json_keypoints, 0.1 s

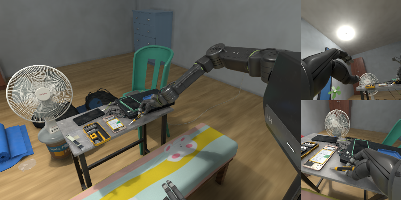R 567 -388 41, 45 35 -82, 61 -79 0, 8, tips 13 29 104, 20 49 105, 5 50 105, -9 35 50, -18 34 45. L 399 82 110, 53 -82 -19, -42 -7 -90, 41, tips 12 -13 105, 20 -66 106, 5 -66 105, -8 -34 55, -18 -33 50. Camera 416 414 602, 11 -86 -50, -99 -12 0
{"right": {"points": [513.3, -430.5, 139.3, 558.5, -377.2, 40.7, 575.9, -399.5, 40.7], "thumb": [12.7, 28.6, 104.0], "index": [19.5, 48.9, 105.0], "middle": [4.9, 50.1, 105.4], "ring": [-8.5, 35.0, 49.9], "little": [-18.1, 33.5, 45.5]}, "left": {"points": [334.5, 181.1, 132.0, 385.8, 80.0, 82.2, 411.4, 84.2, 137.1], "thumb": [12.4, -12.6, 104.7], "index": [19.8, -65.8, 105.5], "middle": [5.1, -66.2, 105.2], "ring": [-8.4, -33.9, 55.2], "little": [-18.0, -33.1, 49.7]}}

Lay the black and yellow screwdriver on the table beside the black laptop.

{"right": {"points": [519.7, -424.6, 137.8, 558.4, -381.9, 32.1, 570.7, -397.6, 32.1], "thumb": [13.0, 33.1, 103.1], "index": [19.0, 47.2, 104.4], "middle": [5.0, 47.3, 103.9], "ring": [-8.5, 35.2, 50.5], "little": [-17.9, 33.7, 45.9]}, "left": {"points": [334.4, 181.0, 132.1, 385.7, 79.9, 82.3, 411.3, 84.1, 137.2], "thumb": [12.4, -12.7, 104.7], "ring": [-8.4, -33.7, 55.2], "little": [-17.5, -33.1, 48.9]}}
